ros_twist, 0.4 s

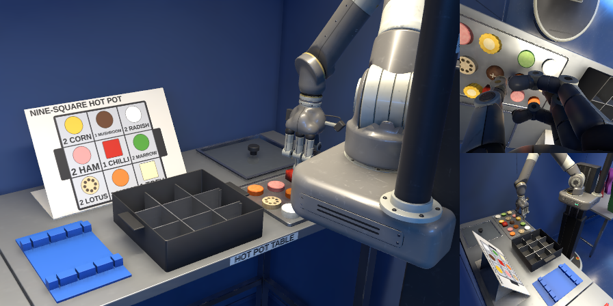R 413 -275 126, -1 8 -100, -9 99 8, 64, tips 0 -74 183, 30 -26 128, 0 13 189, -30 -26 128. Base. Camera -329 878 725, 61 -70 -38, -75 -67 3

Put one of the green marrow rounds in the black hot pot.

twist: {linear: {x: -0.001, y: 0.005, z: -0.081}, angular: {x: -0.05, y: -0.01, z: 0.00}}
gripper: {position: 0.066}
thumb: {thumb_x: 0.000, thumb_y: -0.003, thumb_z: -0.002}
index: {index_x: 0.000, index_y: 0.000, index_z: -0.003}
middle: {middle_x: 0.000, middle_y: 0.000, middle_z: 0.000}
ring: {ring_x: 0.000, ring_y: 0.000, ring_z: -0.003}
cmd_vel: {linear: {x: 0.000, y: 0.000}, angular: {z: 0.000}}
